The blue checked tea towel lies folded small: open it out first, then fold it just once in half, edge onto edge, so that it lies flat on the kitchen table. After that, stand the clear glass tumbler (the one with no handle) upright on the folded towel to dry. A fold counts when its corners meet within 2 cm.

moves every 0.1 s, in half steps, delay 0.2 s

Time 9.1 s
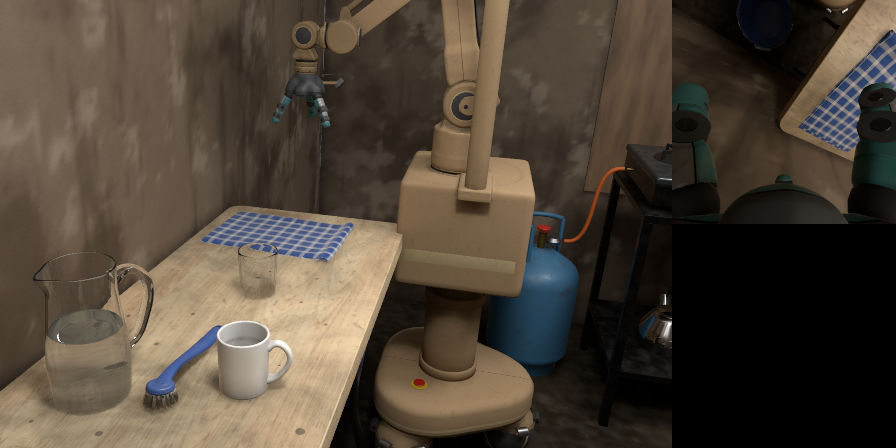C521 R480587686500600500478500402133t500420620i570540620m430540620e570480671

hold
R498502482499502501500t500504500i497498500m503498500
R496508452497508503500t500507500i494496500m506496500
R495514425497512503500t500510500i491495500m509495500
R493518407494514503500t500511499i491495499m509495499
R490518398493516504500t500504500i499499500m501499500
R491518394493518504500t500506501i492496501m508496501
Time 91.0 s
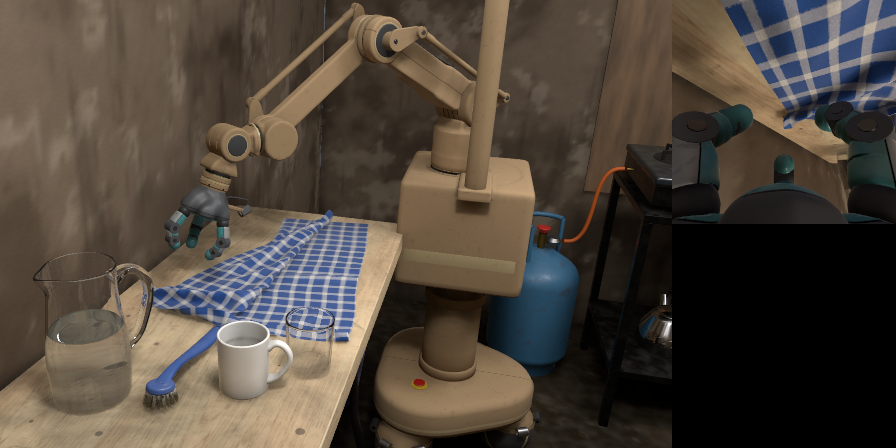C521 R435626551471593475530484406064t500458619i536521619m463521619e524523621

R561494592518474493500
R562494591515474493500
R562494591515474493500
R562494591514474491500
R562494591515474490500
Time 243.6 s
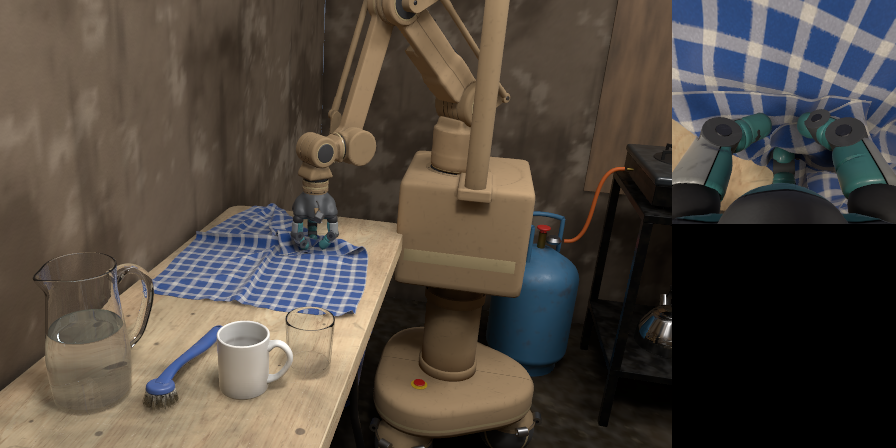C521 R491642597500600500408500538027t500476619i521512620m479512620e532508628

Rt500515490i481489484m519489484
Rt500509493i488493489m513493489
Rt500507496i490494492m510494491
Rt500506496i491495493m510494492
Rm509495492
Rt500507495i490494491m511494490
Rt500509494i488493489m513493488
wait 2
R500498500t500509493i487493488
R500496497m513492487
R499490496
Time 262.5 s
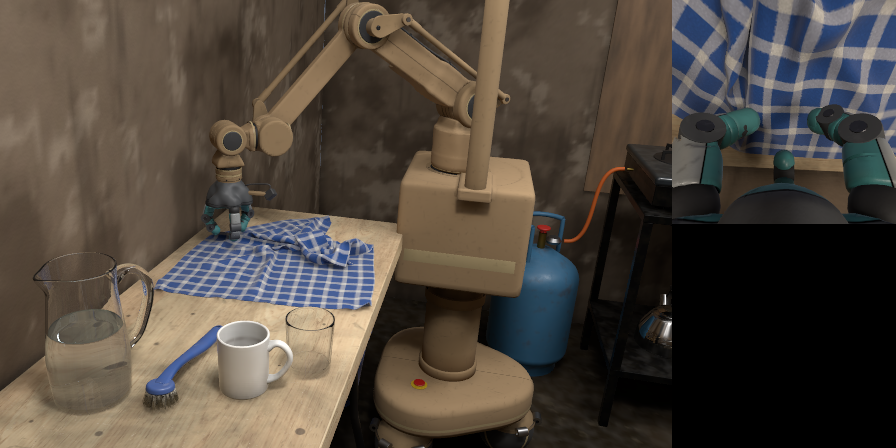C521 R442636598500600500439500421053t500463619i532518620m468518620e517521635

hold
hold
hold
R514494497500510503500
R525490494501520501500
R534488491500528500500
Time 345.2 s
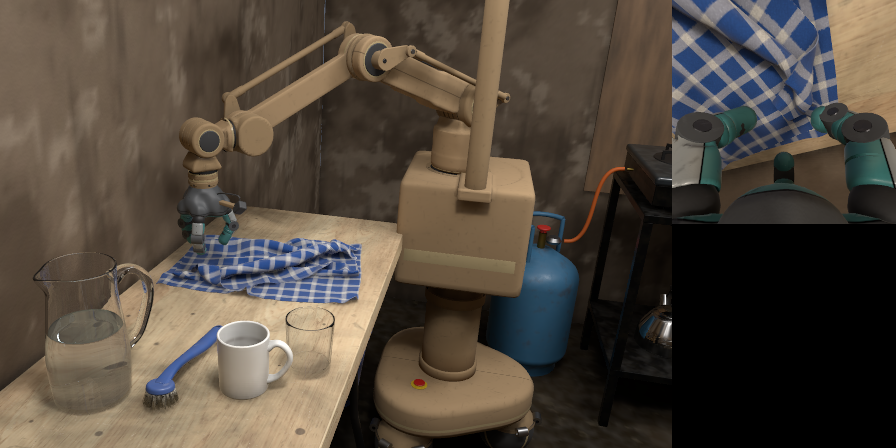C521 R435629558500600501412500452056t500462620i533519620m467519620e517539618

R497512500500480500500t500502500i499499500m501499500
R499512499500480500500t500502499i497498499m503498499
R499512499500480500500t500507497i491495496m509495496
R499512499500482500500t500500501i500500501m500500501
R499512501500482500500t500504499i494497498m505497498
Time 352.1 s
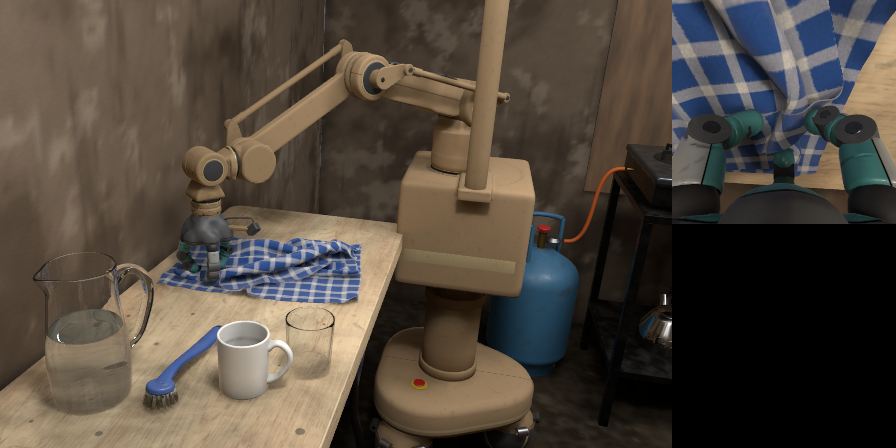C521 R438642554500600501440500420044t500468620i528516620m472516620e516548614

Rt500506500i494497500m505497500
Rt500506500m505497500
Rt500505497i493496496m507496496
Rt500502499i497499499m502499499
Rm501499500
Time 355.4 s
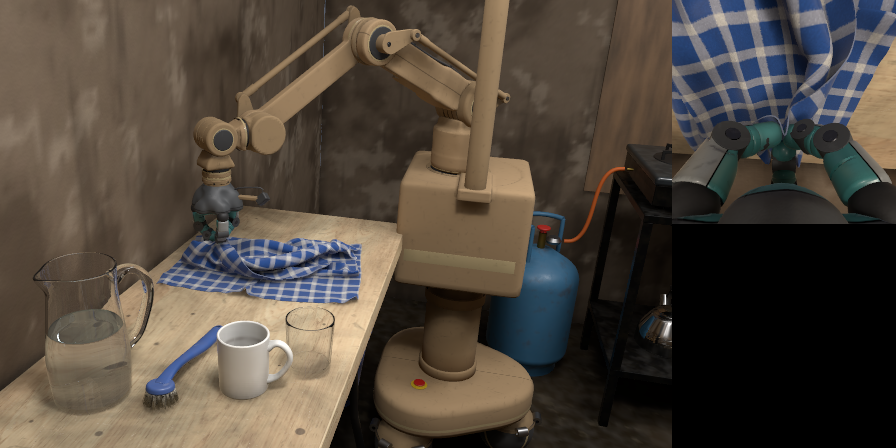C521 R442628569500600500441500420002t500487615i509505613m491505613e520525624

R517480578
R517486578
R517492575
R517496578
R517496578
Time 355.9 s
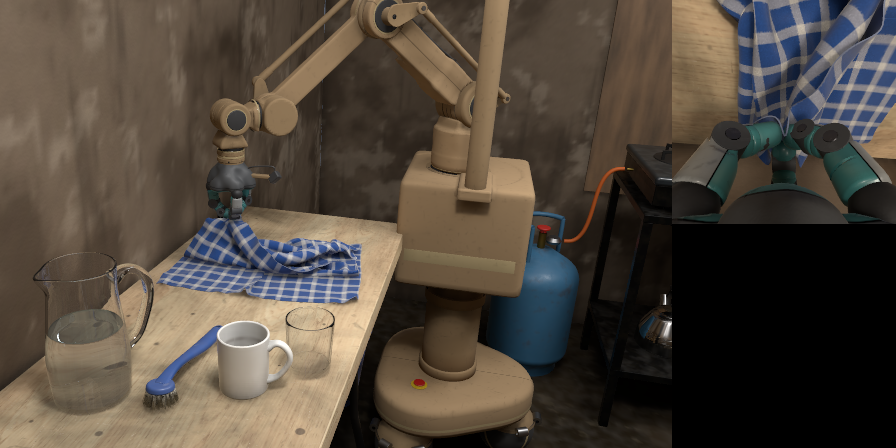C521 R446623588499600500440500420002t500487615i509505613m491505613e524513633

R518496579
R518496576
R515496568
R511498552
R506500531
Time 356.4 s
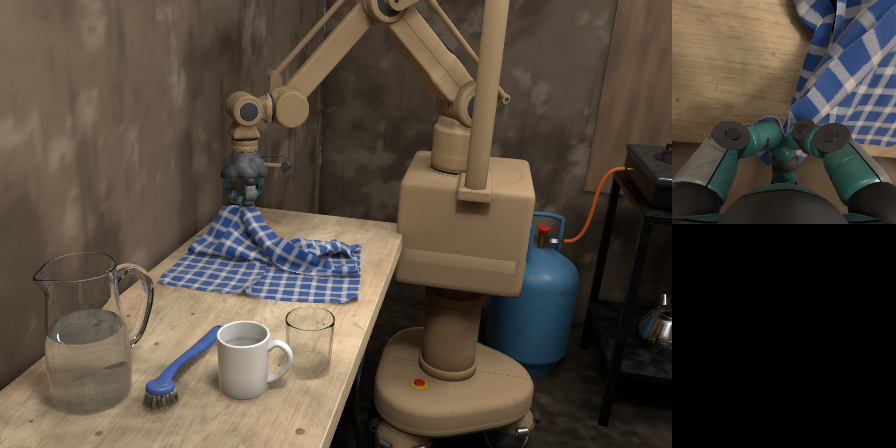C521 R451622608499600500441500420002t500487615i509505613m491505613e527506643

hold
hold
hold
hold
hold
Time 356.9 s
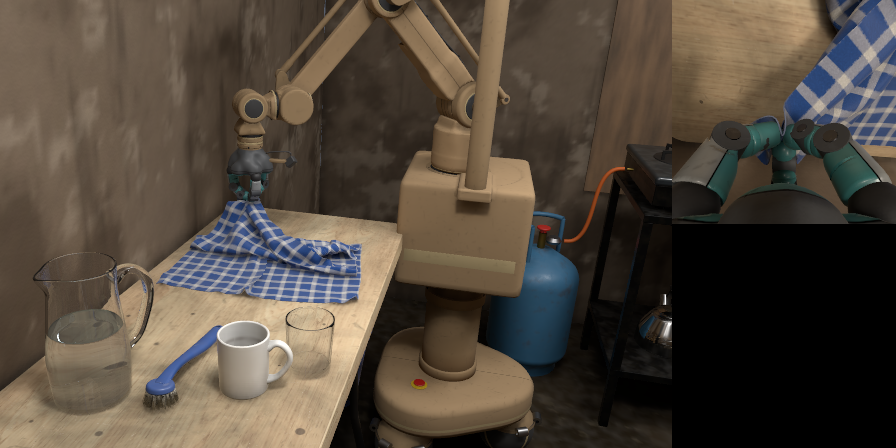C521 R452622614500600501440500420002t500487615i509505613m491505613e527505644

hold
R510500527
R519500555
R525500572
R525500575
R527502576
R527500576
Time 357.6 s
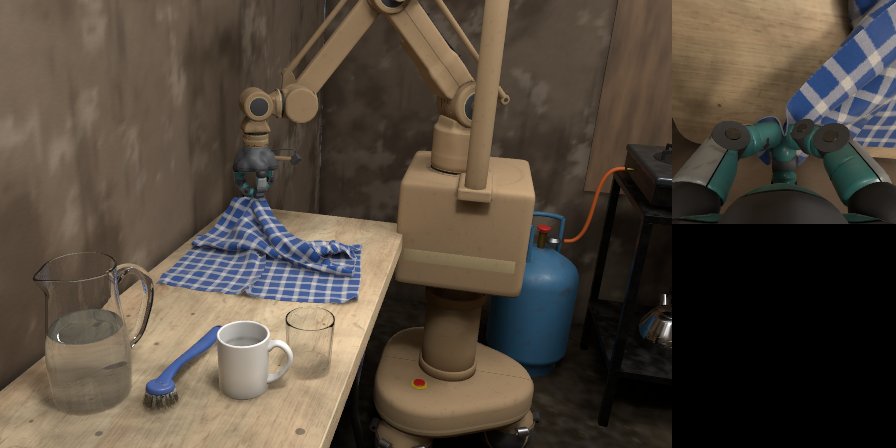C521 R456622625500600500440500420002t500487615i509505613m491505613e529501650

R527500576
R527502573
R522502563
R518500551
R510500530
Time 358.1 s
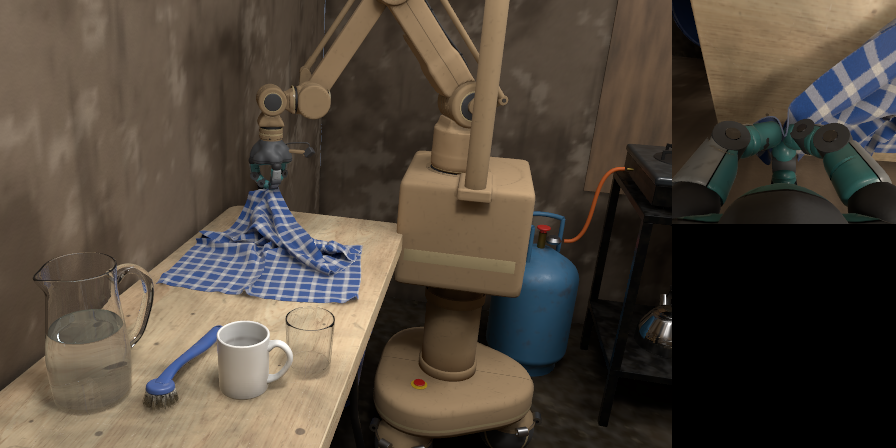C521 R462623643499600500440500420002t500487615i509505613m491505613e531498657

hold
hold
hold
hold
hold
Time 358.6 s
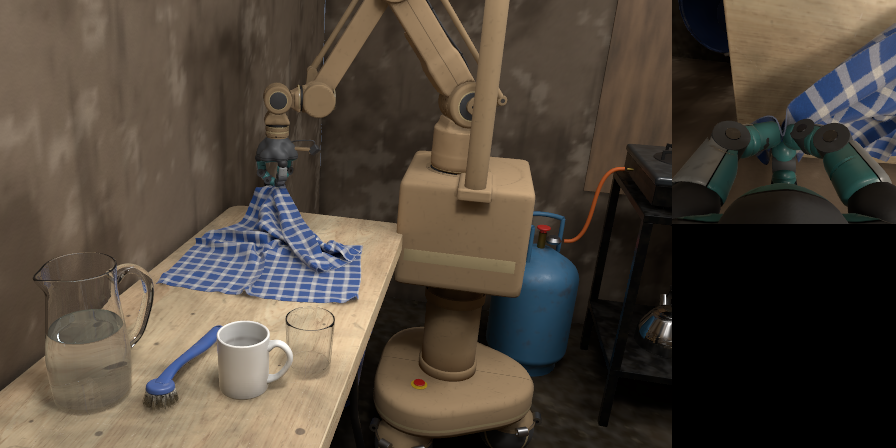C521 R464623649500600501440500420002t500487615i509505613m491505613e532497660

hold
R481492476
R463484452
R451482436
R448482430
R448480427
R451480424
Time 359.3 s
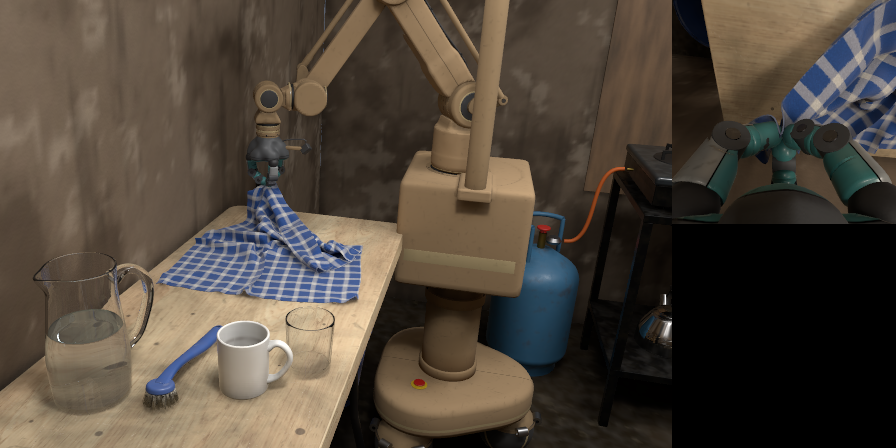C521 R456620640500600501440501420002t500487615i509505613m491505613e530499655

R455482420
R459484419
R461486417
R462488419
R465494419
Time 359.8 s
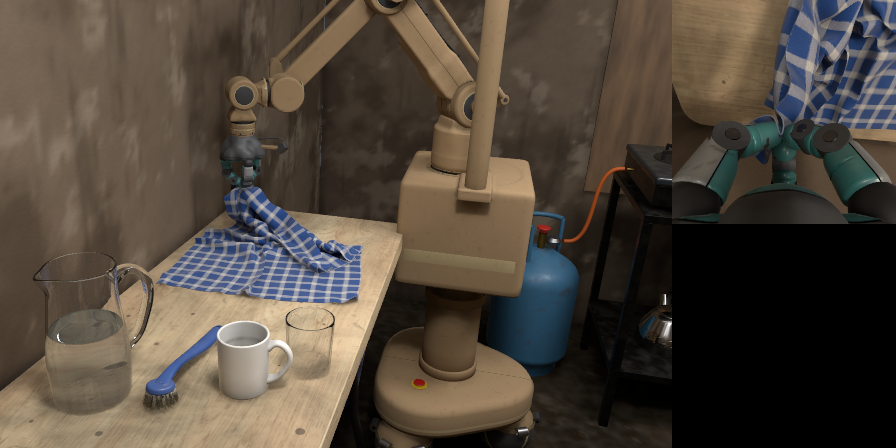C521 R445616621500600501440501420002t500487615i509505613m491505613e527504648

R469500420
R473506421
R475510423
R475516425
R478520428
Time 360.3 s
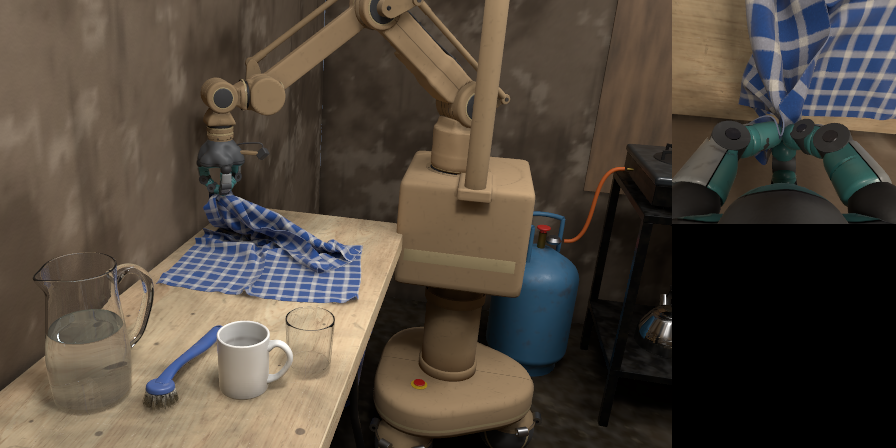C521 R435615598500600501440501420002t500487615i509505613m491505613e520515637

R481524434
R484526439
R485528444
R488530446
R489526453
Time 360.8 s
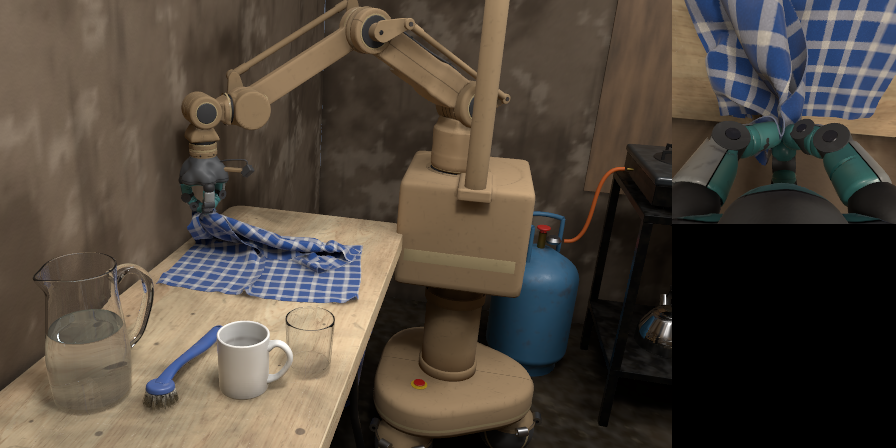C521 R430621580500600501440501420002t500487615i509505613m491505613e516529628

R491522461
R494512477
R497504492
hold
hold
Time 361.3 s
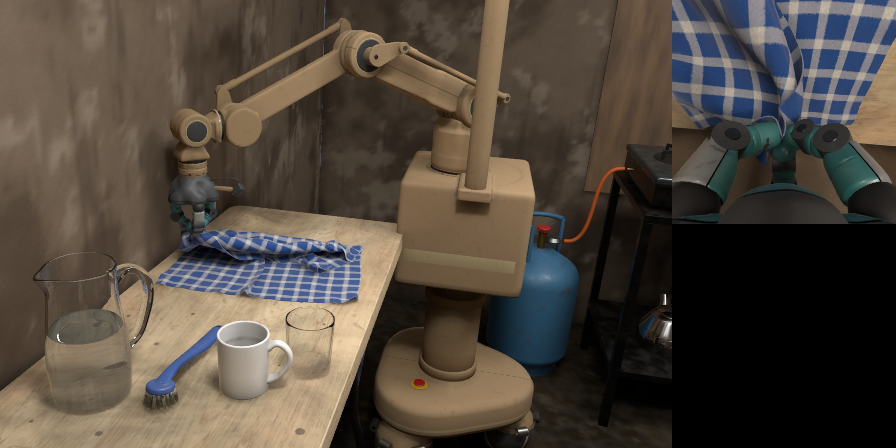C521 R427627571500600501440501420002t500487615i509505613m491505613e514538624

hold
R512490525499498501500
R523480551500494500500
R534470569500494500500
R535470573500492500500
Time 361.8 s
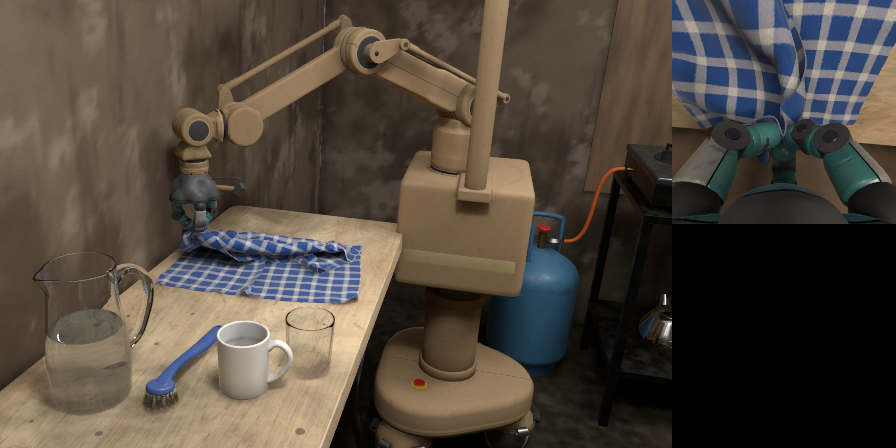C521 R429626574499600500441500419002t500487615i509505613m491505613e514535624

R537476577500492500500
R538480581501492499500
R538488584501492499500
R539494586501492499500
R541496587501492499500
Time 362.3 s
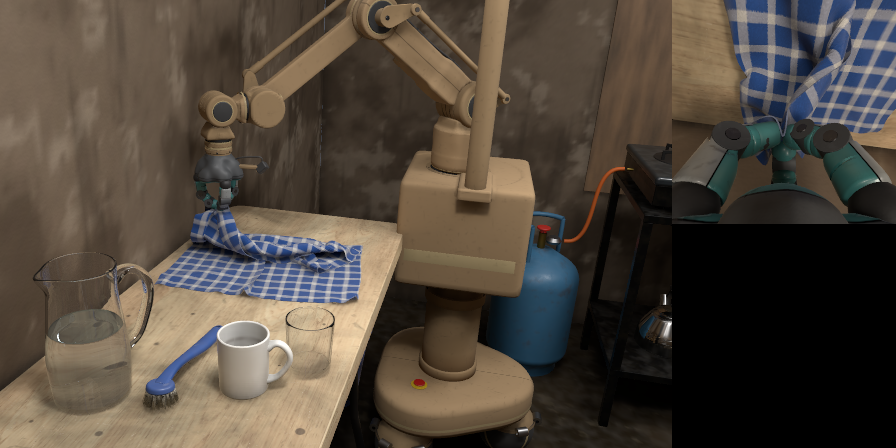C521 R438620593499600500447500415002t500487615i509505613m491505613e520517634

R542498586501492499500
R544500587500492500500
R541502587500492500500
R539504586501492499500
R538508581501492499500
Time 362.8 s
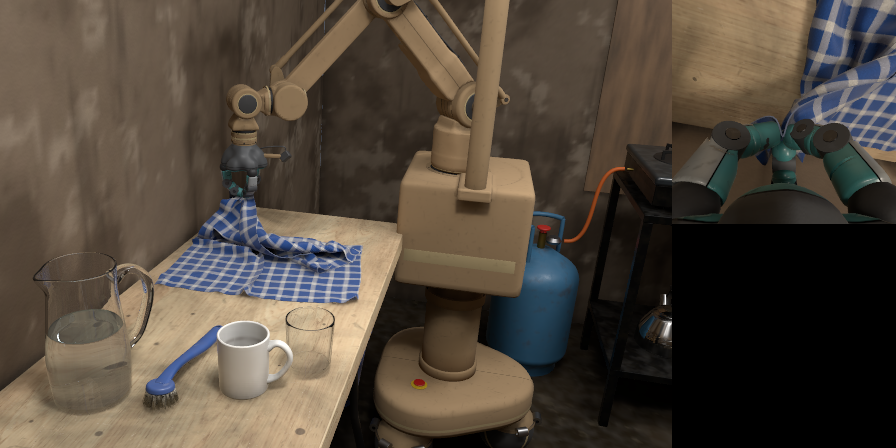C521 R450620618499600500454499411002t500487615i509505613m491505613e528503647

R537510577501492499500
R535512576501492499500
R532516570501492499500
R529520562500494500500
R523522551500496500500
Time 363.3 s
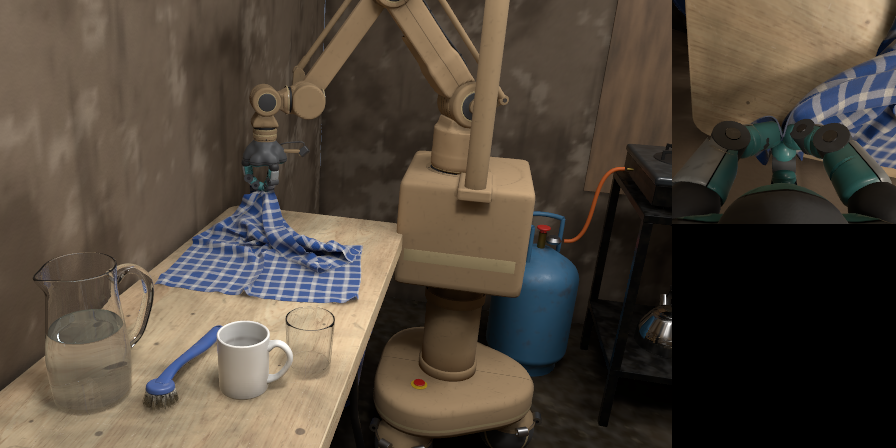C521 R460623639499600500461500408002t500487615i509505613m491505613e530499655

R520524542501496499500
R518526537501496499500
R516522529500496500500
R510512518
hold
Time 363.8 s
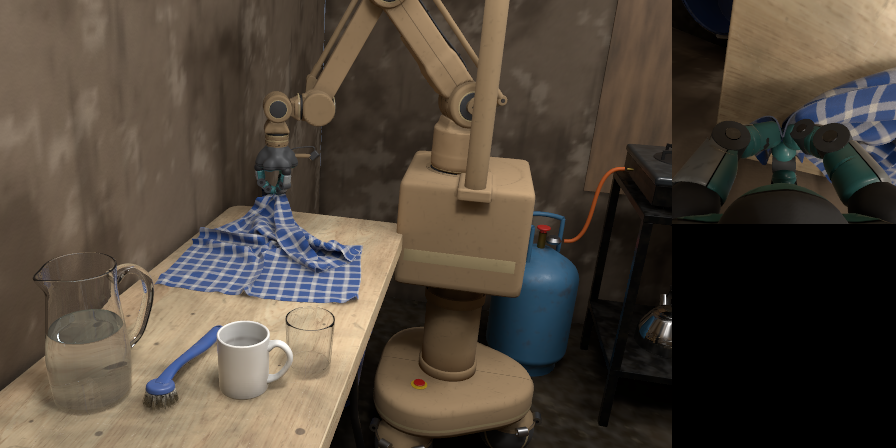C521 R465629649499600500465500406002t500487615i509505613m491505613e528500659

R500500500
R500500500501500499500
hold
hold
R501518499
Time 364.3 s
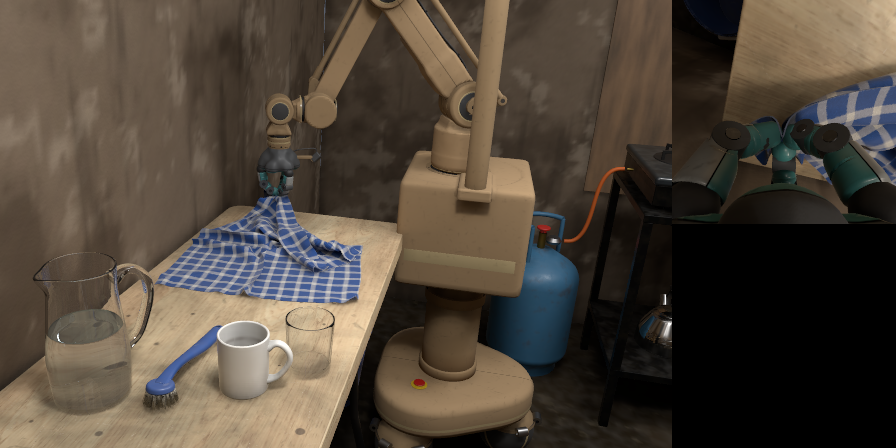C521 R465630650500600500465500406002t500487615i509505613m491505613e528501660

R501536499
R500546497
R501544499
R501540499
R501534499
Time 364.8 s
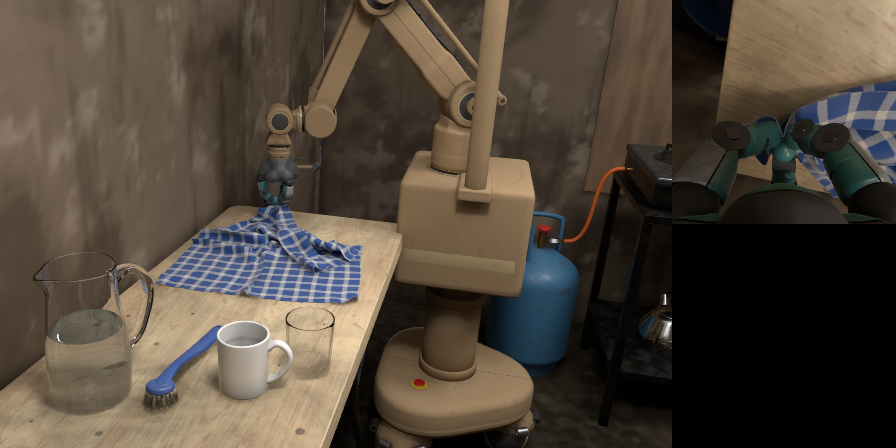C521 R466639650500600500465500406002t500487615i509505613m491505613e522506658

R501520499
hold
hold
hold
Rt500502497i495497495m505497495
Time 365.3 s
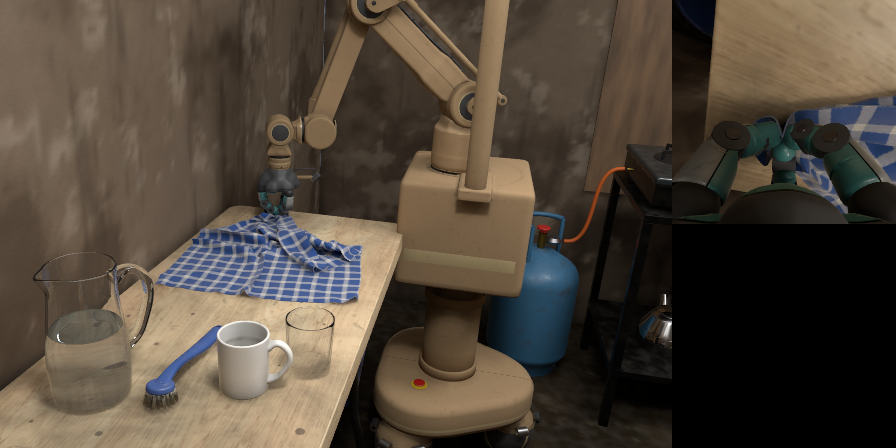C521 R466643650500600500465500406002t500487615i509505613m491505613e519510658

Rt500490503i508505503m492505503
Rt500483505i518510506m482510506
Rt500481506i520512507m480511507
Rt500488503i515509505m485508505
Ri508505502
Rm497502501
hold
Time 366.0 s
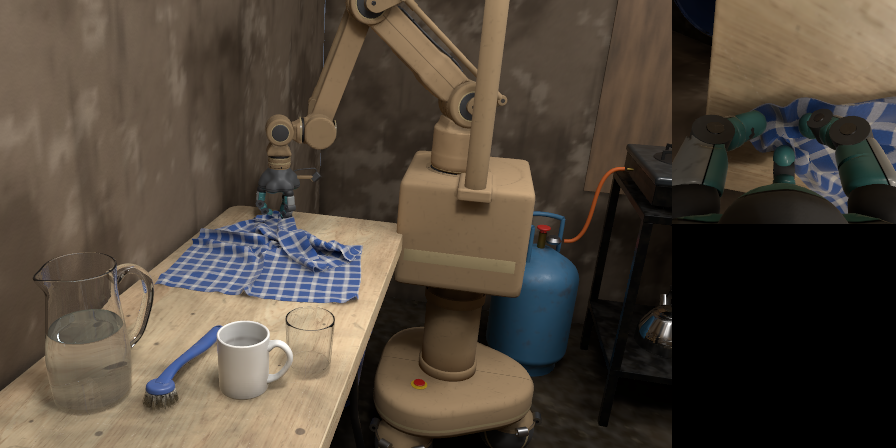C521 R466643650500600500465500406038t500469620i525514619m475514619e518510658

hold
R500482500t500499500m499501500
R500464500t500496500i504502500m496502500
R500456497t500492500i507504500m493504500
R498456493
R494454486
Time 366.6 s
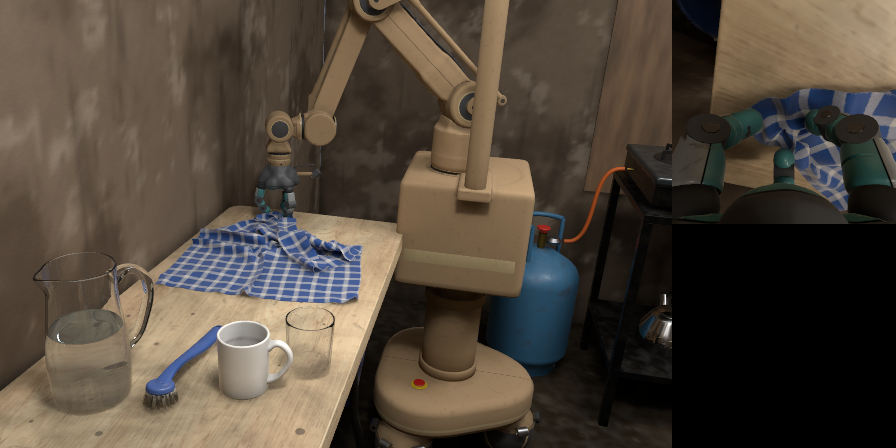C521 R466639650500600500465500406048t500466620i529517619m471517620e522506658

R490452482
R490456482
R493468485
R497482492
hold
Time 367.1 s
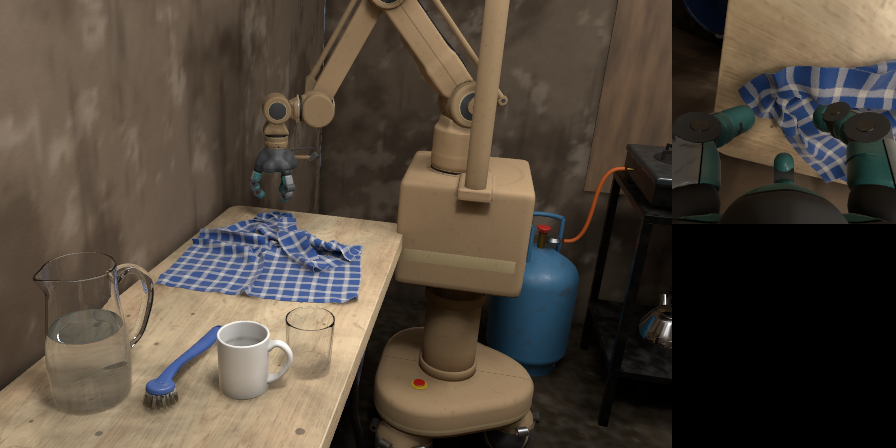C521 R464628646500600500465500406060t500460620i535520619m465520620e529500658

hold
hold
R515502473500504500500t500497500i503502500m497502500
R532502444500508500500t500493500i506503500m494504500
R543502424500512500500t500490500i509505500m491505500
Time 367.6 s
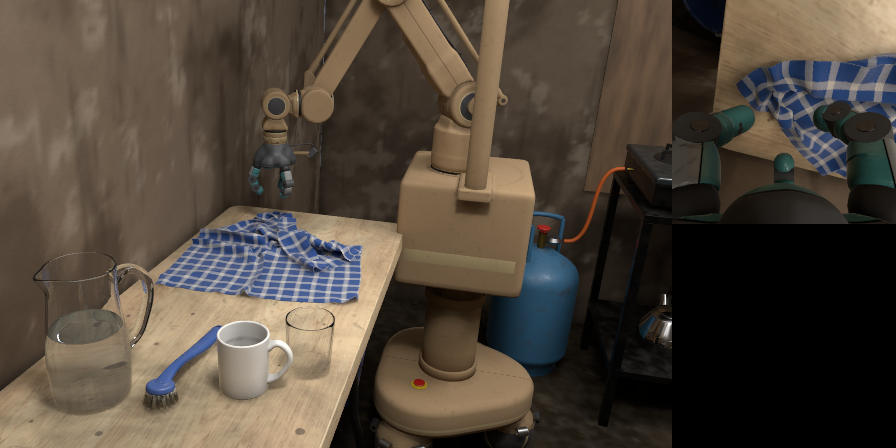C521 R464626643500600500464500407061t500459620i535520619m465520620e530499657

R545502419500514500500t500489500i510506500m490506500
R547504417500514500500t500488500i511506500m489506500
R548504416500514500500t500488500i511506500m489506500
R547504417499514499500t500488500i511506500m489506500
R547502417497514500500t500488500i511506500m489506500
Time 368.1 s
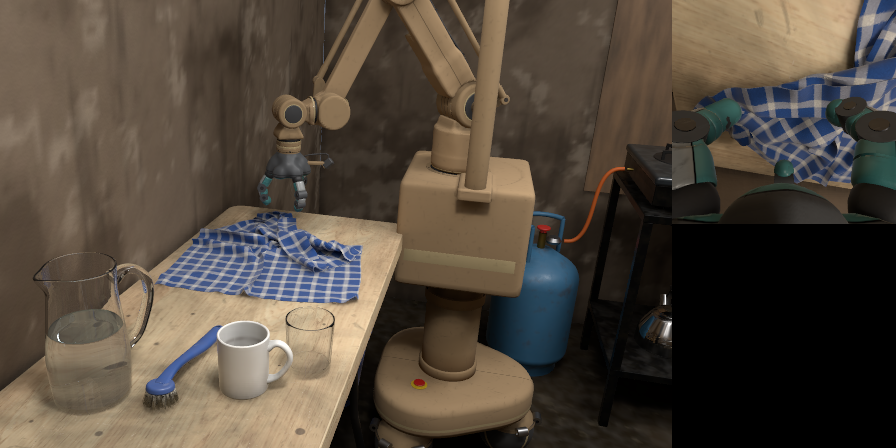C521 R475627624500600501454501411087t500445620i546527620m454527620e534498649

R547502417499514501500t500488500i511506500m489506500
R547504417500514500500t500488499i511506499m489506499
R547504417499512499500t500491500i511506500m489506499
R545504416499512499500t500492499
R547504417499514499500
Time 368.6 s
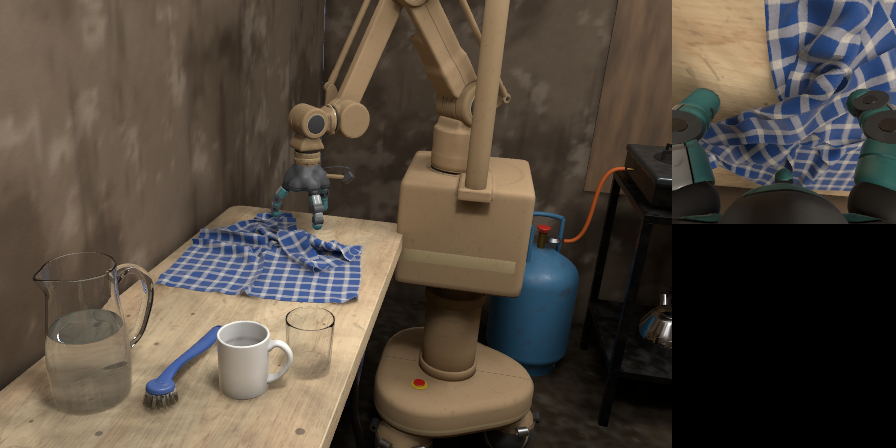C521 R487628603499600501443500418123t500428620i562536620m438536620e539498638

R545506419499514499500t500498500
R540514427499512499500
R533526440500510500500
R519540463
R510548484
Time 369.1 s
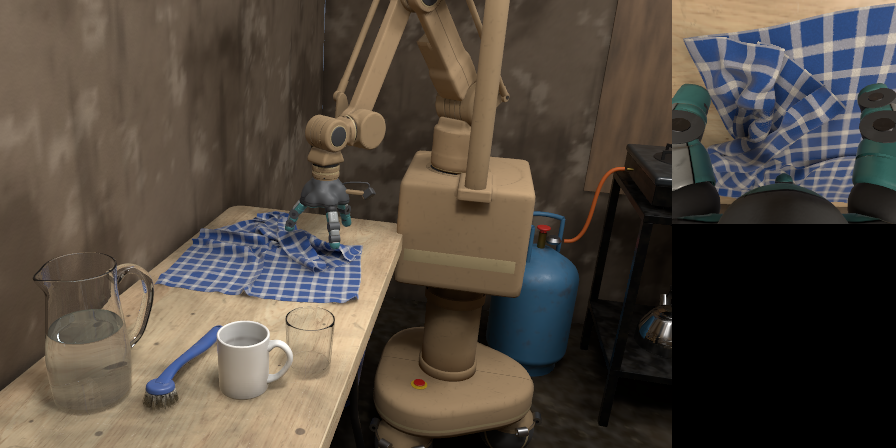C521 R499631581500600501433501426133t500422620i568539620m432539619e543502625

R503550497497500500500
R501544499
R500526500
hold
hold
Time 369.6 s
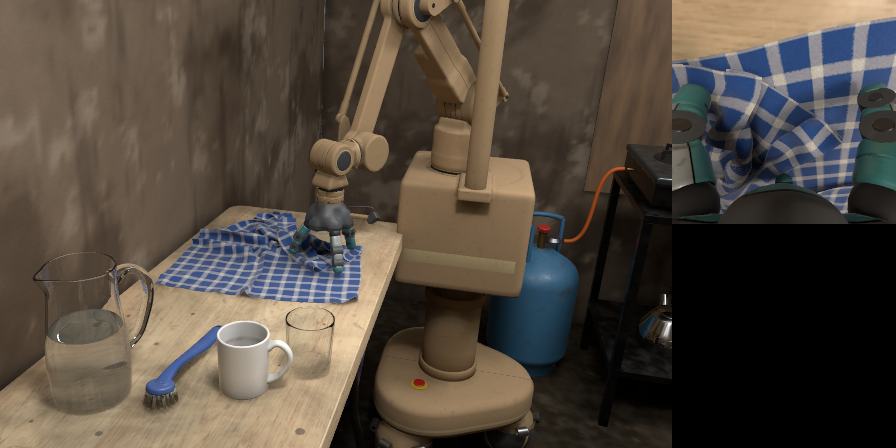C521 R500642578499600500432500426133t500422620i568539620m432539619e539509619

hold
R500500500
R500504500
R500506500
R500506500
R500506500
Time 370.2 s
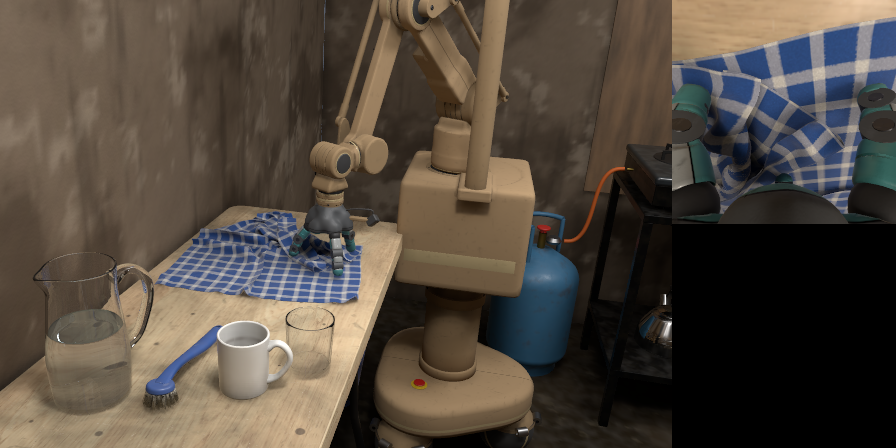C521 R500643579500600500432500426133t500422620i568539620m432539619e538510619

R500506500
R500506500
R501506501
R501506501
R500500500
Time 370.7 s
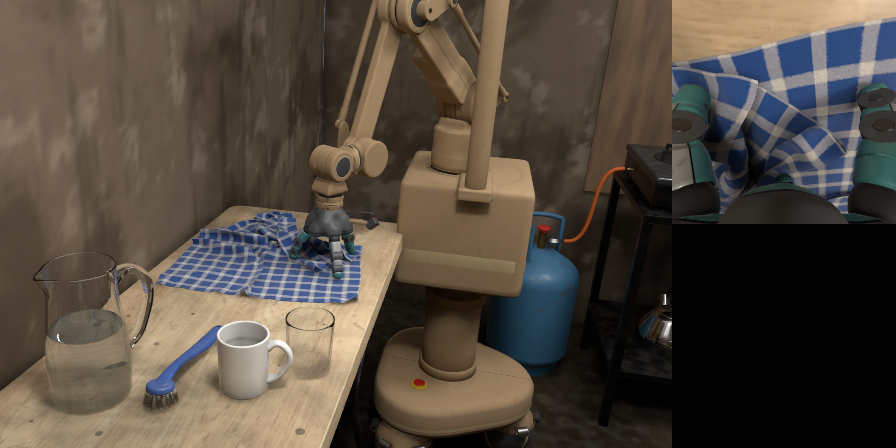C521 R500645579500600500432500426133t500422620i568539620m432539619e538512618

hold
R500500500
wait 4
R501500501
R504502501500500500500
R510502496500504500500
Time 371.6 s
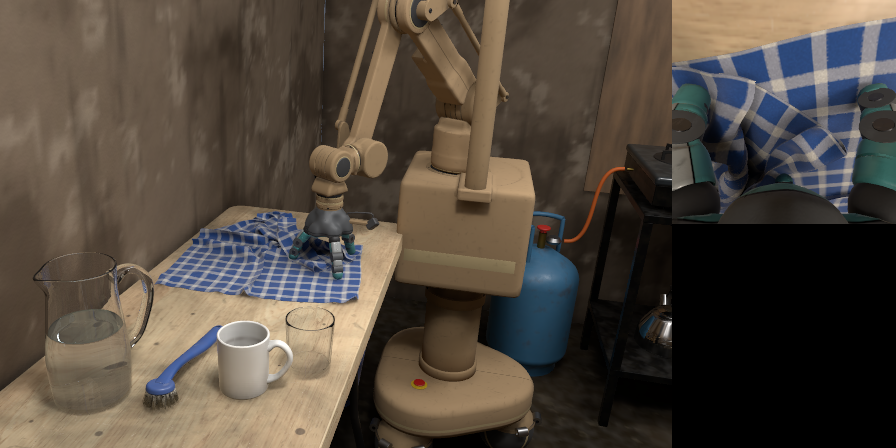C521 R500645579500600500432500426133t500422620i568539620m432539619e538512618

R515500487500508500500
R521500481500512500500
R524502481500512500500i500500499m501499501
R524502481499512499500t500499500
R524502481499512499500
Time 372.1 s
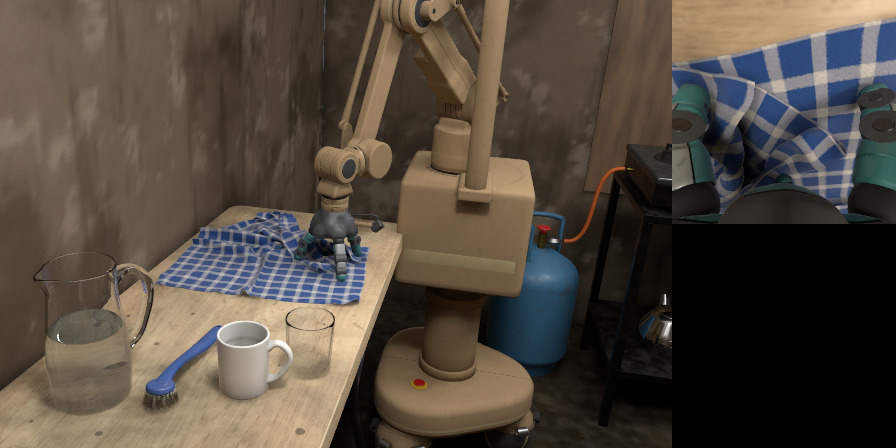C521 R504645576500600501427500431133t500422620i568539620m431540619e540512616

R524502481500512500500
R525502483499512501500t500501500
R518502487m503498501
Ri500500501m503498502
hold
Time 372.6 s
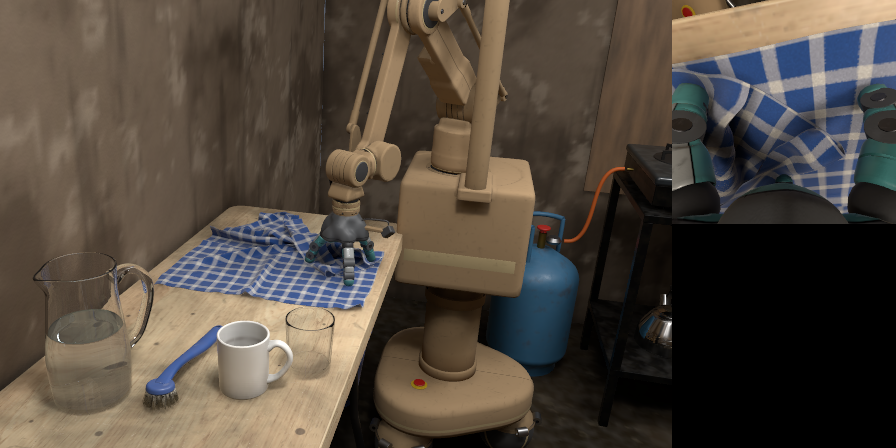C521 R509645571500600500421500438133t500420619i568539619m431540619e542512613

Rt500502501
Rm503498501
R500502500t500503501m502499501
R500482500499504499500t500505501i497498500m504498500
R500452500497510500500t500509501i494496500m506496500
R489432509494516500500t500510500i491495500m508495500
R471426519493518502500t500510499i491495499m509495499
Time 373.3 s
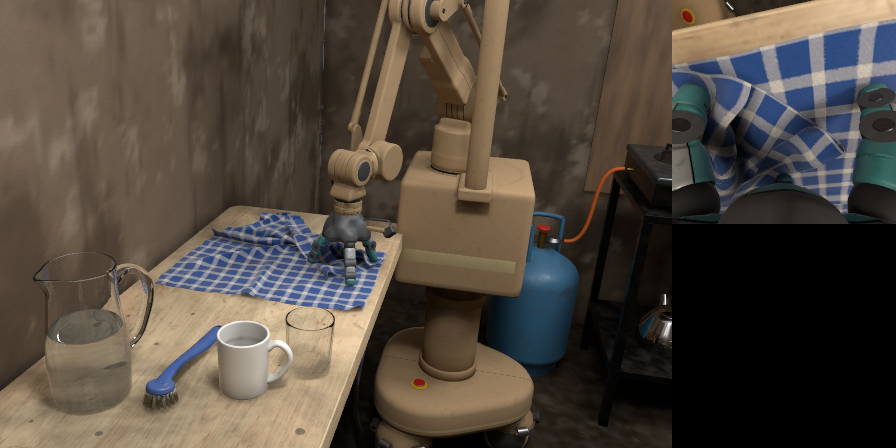C521 R510644571500600500421500439133t500423620i567539620m433539620e543511614

R445448531493518502500t500510499i492495499m509495499
R424476541493518502500t500510499i492495499m509495499
R413496547494518503500t500511500i491495500m509495500
R412500548494518503500t500511500i490494500m510495500
R414500548494518503500t500511500i489494500m510494500
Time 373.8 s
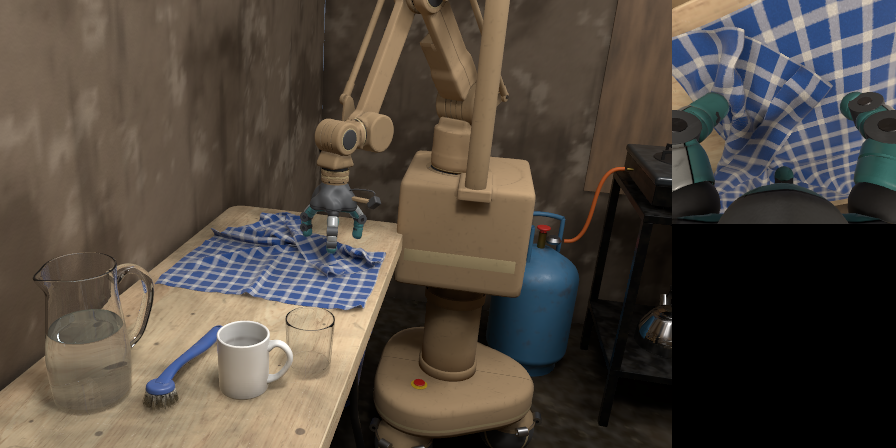C521 R497630578499600494412496454102t500440619i554531620m447531619e543502627

R414500548496518501500t500506500i493496500
R413500547496516501500t500501500i499500500m501500500
R413500547493516502500t500501500i499500500m501499500
R414500548493516502500t500503500i496498500m504498500
R413500547496518501500t500511498i486492497m513492497
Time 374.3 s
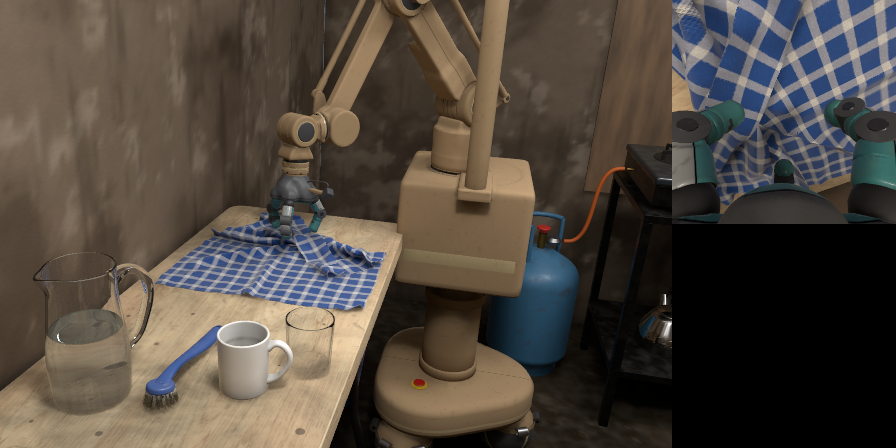C521 R477630589497600491406494467080t500450619i544525620m456525620e535504633

R413500547496518501500t500501500i499499500m501499500
R414500548494518500500i501501500
R420504545494516500500m495503501
R428512539496514501500
R449526526496510501500
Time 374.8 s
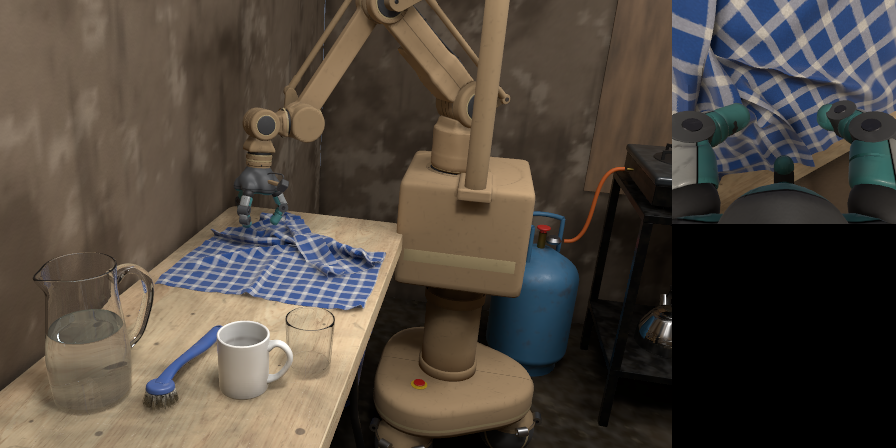C521 R452630603495599485402493484072t500453619i540523619m460523619e523510641

R473540516
R492546506
R499544501
R500530500
hold
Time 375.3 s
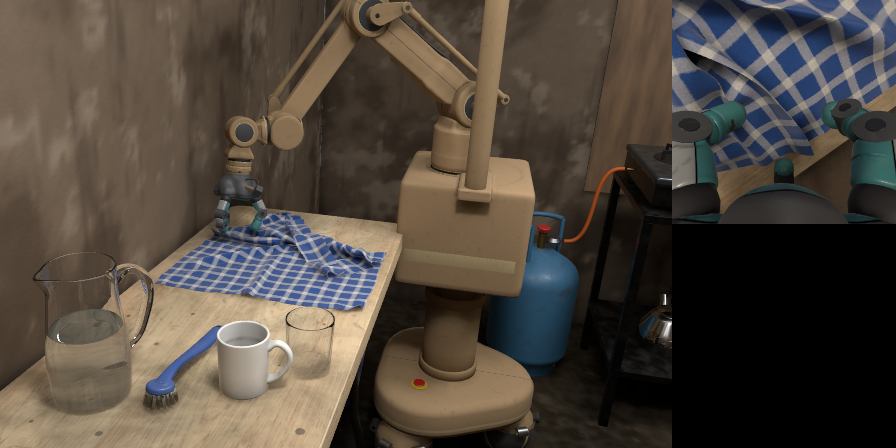C521 R443639607494598483401492490075t500452619i541524619m458524619e516518642

R500502500500502500500
hold
hold
hold
R501500501
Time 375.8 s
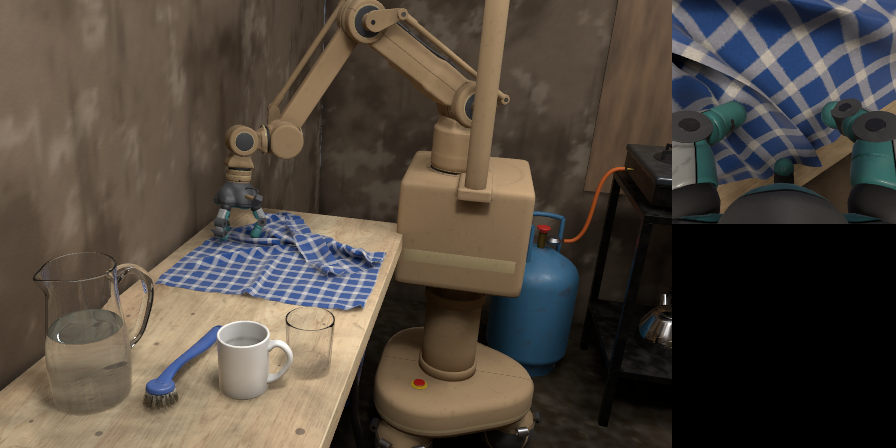C521 R443642607493598483401492490075t500452619i542524619m458524619e515520642

R501502501
R500504500
R500506500
R501506499
R500506500
R500506500
